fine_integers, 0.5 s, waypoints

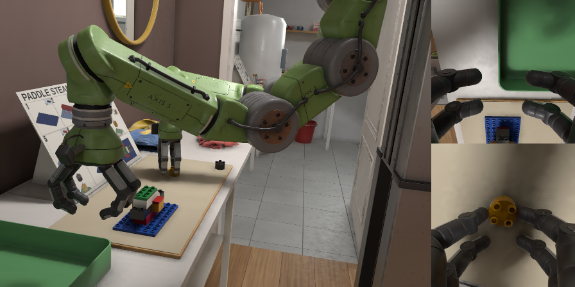R 514 -120 36, -1 0 -100, -44 90 0, 29, tips 19 -23 147, 18 23 147, -18 22 147, -18 -23 147. L 470 416 133, 0 0 -100, 100 -2 0, 42, tips 18 29 131, 18 -29 130, -18 -29 131, -18 29 130. Base. Camera 166 985 433, 18 -95 -26, -98 -20 6
51378,-11981,3605,7118,-30527,-12,2940,1862,-2253,14678,1842,2287,14717,-1842,2215,14706,-1842,-2296,14694,47002,41644,13333,-22454,-21949,40,4183,1801,2929,13076,1842,-2854,13034,-1842,-2884,13064,-1842,2884,13050,0,0,0

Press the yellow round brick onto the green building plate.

51358,-12008,3602,7133,-30567,-11,1046,1863,609,13254,1842,-1727,12573,-1842,-1585,12702,-1842,1507,12694,46930,41601,13348,-22452,-21945,31,4146,1799,2924,13077,1842,-2847,12981,-1842,-2864,13019,-1842,2911,13016,-9,4,0
